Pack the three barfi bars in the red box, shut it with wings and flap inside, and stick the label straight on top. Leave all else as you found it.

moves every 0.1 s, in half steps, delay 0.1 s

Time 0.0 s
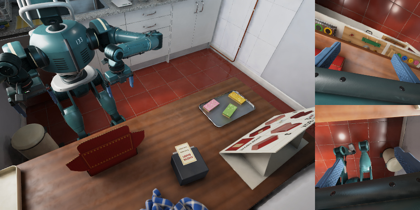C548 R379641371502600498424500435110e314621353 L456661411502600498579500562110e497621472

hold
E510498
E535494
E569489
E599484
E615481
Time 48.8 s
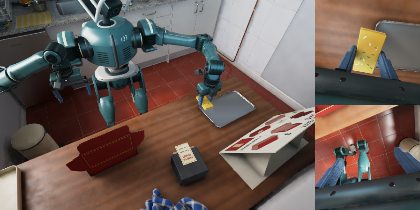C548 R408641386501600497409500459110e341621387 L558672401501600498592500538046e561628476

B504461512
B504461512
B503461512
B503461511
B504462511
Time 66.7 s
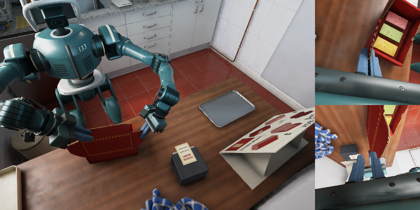C548 R444627327552582523453505588020e349608348 L483664346451583474453500588002e505633435

R465496488503504481505
R459498487503504481500
R456498490503506481504
R455498494505504482500
R461498497504504484500
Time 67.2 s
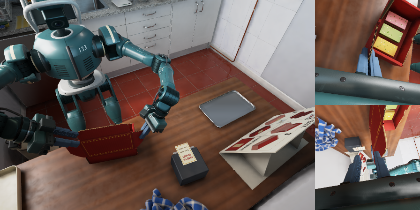C548 R433626324567571522458511590029e331614346 L483664346451583474453500588002e505633435

R469502499503502490500
R479500500501502494500
R490500502
R497500501500500500504
hold
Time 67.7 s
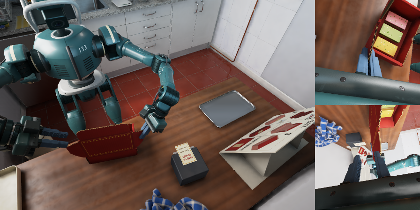C548 R427626324572566522461512591033e325617347 L483664346451583474453500588002e505633435

R500500500500500500497
R500500500
hold
hold
R501502507502502501500
R498504517504506502500
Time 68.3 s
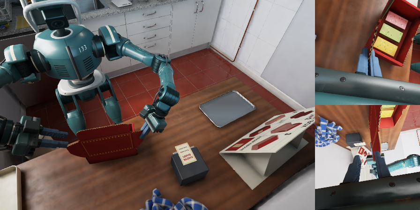C548 R427626324572566522461512591030e324617347 L483664346451583474453500588002e505633435

R497506528506512501503
R499508536508516502497
R508514536508518502500
R516516529508516502494
R521522516505510503500
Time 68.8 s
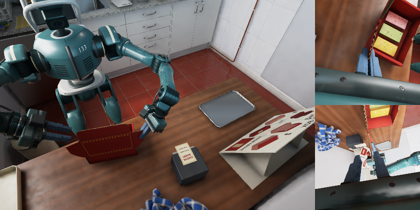C548 R428629332573566517473506596026e319617348 L483664346451583474453500588002e505633435

R524524506502504501495
R525526504
R527526505500500500495
R525522504e518500496
R520518504
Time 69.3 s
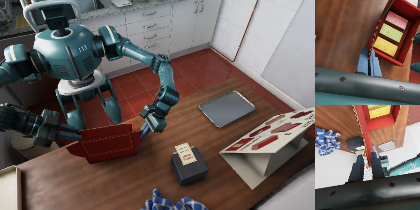C548 R435636334573566516476504597016e324618347 L483664346451583474453500588002e505633435

R514510503
R510506503
R504504500
R502502501500500500503
R500500500
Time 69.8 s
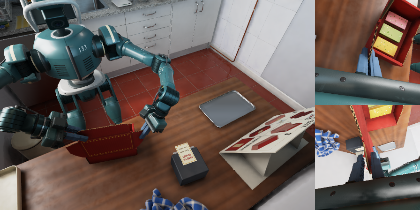C548 R437638334573566515476504597016e325618346 L483664346451583474453500588002e505633435

R500500500500500500496
hold
hold
hold
R499500502500500500486
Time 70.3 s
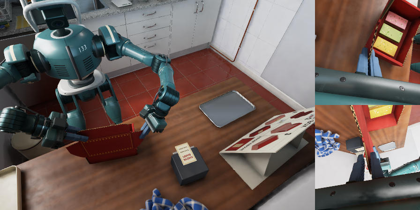C548 R437638334573566515476504597014e325618346 L483664346451583474453500588002e505633435

hold
hold
hold
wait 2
R501498498500498500500
R500498496500496500500
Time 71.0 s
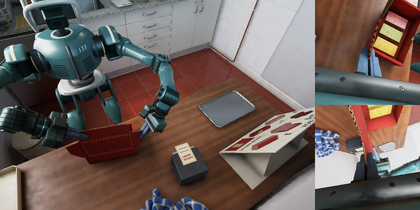C548 R437638334573566516475504597002e326619346 L483664346451583474453500588002e505633435

R501498494500494500500
R503498490500492500500
R505498487498490499500
R506498485500488500500
R506498485500488500500
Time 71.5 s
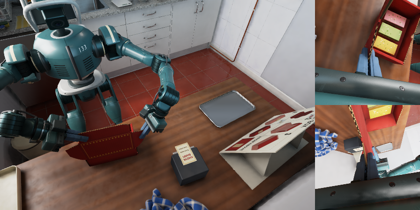C548 R438637332572566521469504595002e330620346 L483664346451583474453500588002e505633435

R506498485500488500500
R506500485498488499500
R506498485500488500500
R506498485500488500500
R508498486500488500500
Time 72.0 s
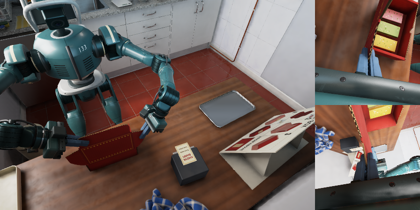C548 R440637328569567529458504591002e337621345 L482664346451583474453500588002e505633435

R507500488501490498500
R506498489501492498500
R504498493499494497500
R503498495498496499500
hold
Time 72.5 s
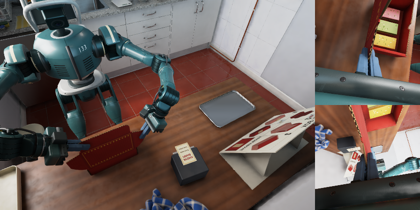C548 R441637325566566534451504587002e342621345 L483664346451583474452500588002e505633435

hold
hold
R500498500496500498500
R499498502493498496500
R499498502489498492500 L499500502
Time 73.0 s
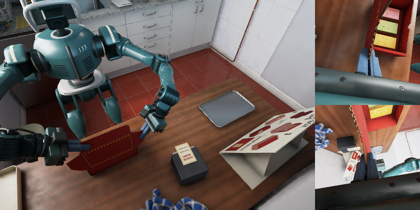C548 R441637325567567533450507587002e342621345 L483664346451583474452500588002e505633435

R498498504483500489500
R497498505478500486500
R497500505474500486500
R497500505473500483500
R498500504473500483500
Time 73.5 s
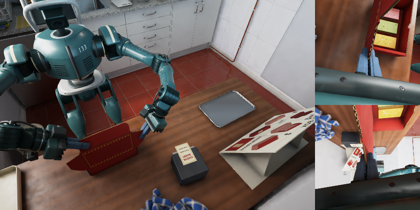C548 R440637326574564519453530583002e333623345 L483664346451583473453500588002e506633435

R498500504472498485500 L500500500
R499502502470498484500
R498504504470500484500e466506504
R496504503473500483500
R498502504472500485500
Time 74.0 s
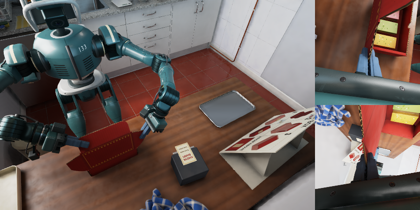C548 R440638328583556504458556572002e324625346 L483664346451583473452501588002e506633435

R498504504472500485500
R498502504470500484500
R498504504472500485500
R499504502472500485500
R499504502472500485500
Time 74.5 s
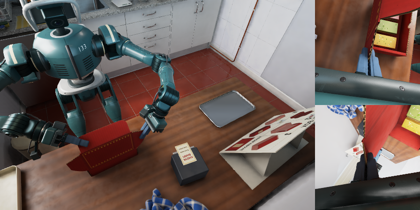C548 R439639329589544492467577554002e317628348 L483664346452583473452501588002e506633435

R498504504474500486500
R498502504477500488500e484502505
R499500502484500492500
R500500500489500494500
hold
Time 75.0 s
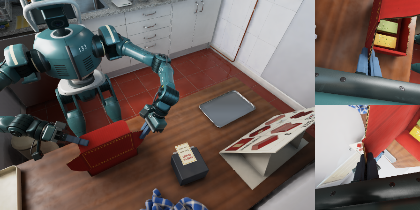C548 R439640330593533485475588540002e314630349 L483664346451583473452500588002e506633435

hold
hold
R500500500496500498500
R500500500493500496500
R499500502488500493500
R499502502482500491500
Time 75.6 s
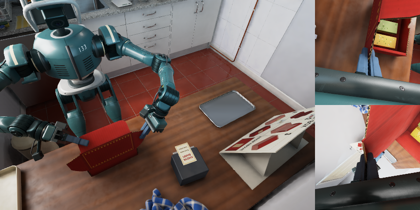C548 R438641330594531484477590536002e313630349 L483664346451583473452500588002e506633435

R499502502479500489500
R499504502477500488500
R498502499475500487500
R498502499474500486500
R498502499474500486500
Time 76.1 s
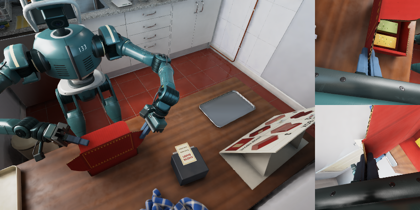C548 R438642331596518479486597519002e311639351 L483664346452583473452501588002e506633435

R498504499475500487500
R500504500475500487500
R500504500475502487500
R500504500475502487500
R499504497475500487500
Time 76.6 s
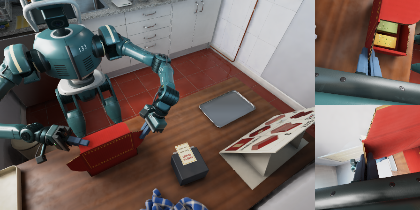C548 R438644331597500477499600495002e312652355 L483664346451583473452500588002e506633435

R499502497475500487500
R499502497474500486500
R501502498474502486500
R501504498476502485500
R501504498478502486500e508526511
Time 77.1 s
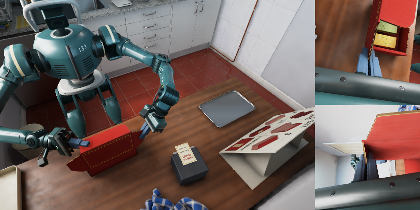C548 R438646331597485479510596475002e313662358 L483664346451583473452500588002e506633435

R501502498481502490500
R501500498486502492500
R500498500491502495500
hold
hold
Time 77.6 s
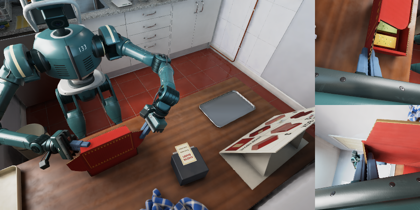C548 R438647331595476481516592463002e314664359 L483664346451583473452500588002e506633435

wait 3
R499498497
hold
hold
R499498497500500500500
R499496497504500502500
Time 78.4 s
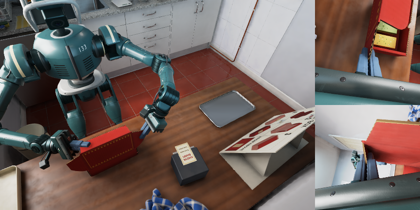C548 R438647330595476481516592463002e314663359 L483664346451583473452500588002e506633435

R498496499509502505500
R499496502515502506500
R500496500520502509500
R500494500524502510514
R498492499523500512506
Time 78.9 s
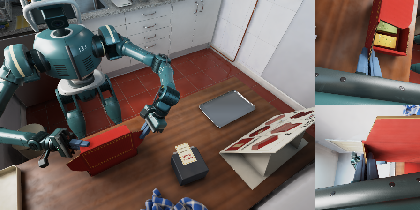C548 R438645331597486479509597476002e313661358 L483664346451583473452500588002e506633435

R498492499523500512511
R500496500525502513500
R500496500526502511510
R500498500522500510500
R500498500518500509503
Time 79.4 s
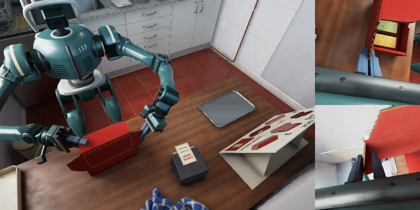C548 R438643330597503477497600500021e313656355 L483664346451583474452500588002e505633435

R500498500513500509500
R500498500509500505500
hold
hold
hold
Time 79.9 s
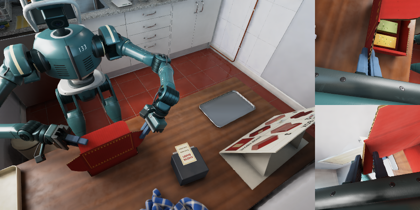C548 R438642330597509477493599507024e313654355 L483664346451583474452500588002e505633435

hold
hold
hold
R502502501
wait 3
R500500500504500502500
R500500500507500504500
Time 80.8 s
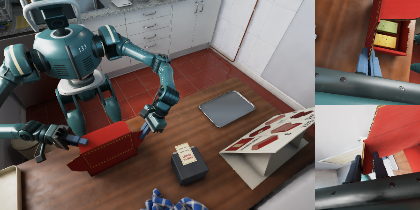C548 R438643330597509477493599507024e313654354 L483664346451583474452500588002e505633435

R500498500514500508500
R500496500519500510500
R500494500523500512500
R502494501525500513500
R502494501526500514500
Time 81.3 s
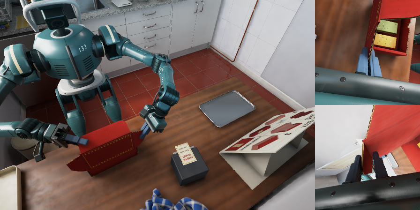C548 R438642330596520479484596523024e315649352 L483664346451583474452500588002e505633435

R500494500526500514500e511472488
R501496498525500513500
R501496498520500513500
R501498498516498508500
R501498498511500506500
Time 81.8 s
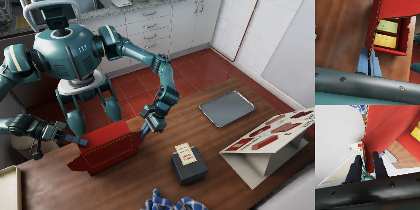C548 R439640330592536486473586543024e318644350 L483664346451583474452500588002e505633435

R499500497505500503500
hold
hold
R500500500
hold
R496498503
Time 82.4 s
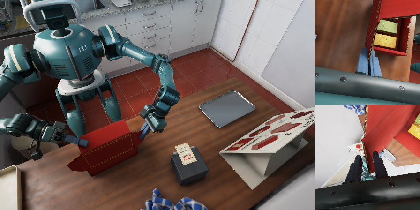C548 R439640330592538487472584546024e318644350 L483664346451583474452500588002e505633435

R488494505
R476488507
R467486512
R459484510
R457484504502500501500
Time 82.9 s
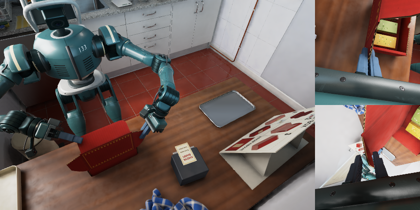C548 R430636332592538487472584546024e312642351 L483664346451583474452500588002e505633435

R460488494506500506500
R467496485512502511500
R467500473518504517500
R463504467523504521500
R462504466525504525500
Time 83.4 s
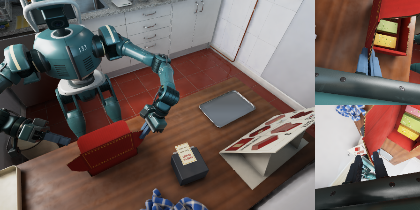C548 R422636327586549491464574557024e308638352 L483664346451583474452500588002e505633435

R462504464527504526504
R465504463528504524500
R465504463526504523500
R471504469525506525497
R477504474525506525500
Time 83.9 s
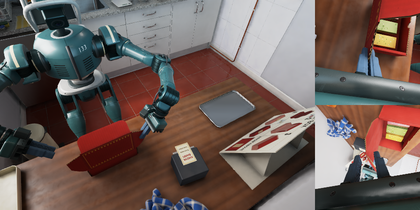C548 R413636317573568502453548574025e313633349 L483664346451583474452500588002e505633435

R487504482524504522500
R496504486523504521500
R503508490517504518500
R509512491515502515500
R514516491512502511504
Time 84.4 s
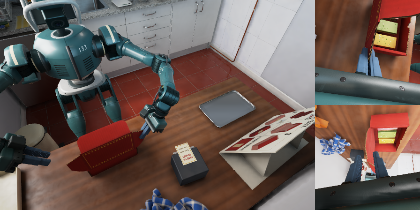C548 R412638313560579515449524583025e324628346 L483664346451583474452500588002e505633435

R514518494512502511500
R516520495511502513497
R518522496511502513500
R519524499514504512500
R515524501512504511500
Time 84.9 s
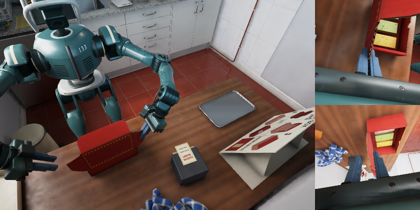C548 R417644311552582523449508586026e334627345 L483664346451583474452500588002e505633435

R516526504508502506500
R517528507504500505497
R516530508
R518530509500500500497
R518530509
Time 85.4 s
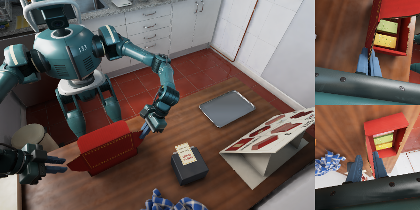C548 R422652313549583526449502586020e338629345 L483664346451583474452500588002e505633435

R518530509500500500497
R516526508
R514522508
R511516506
R507510504
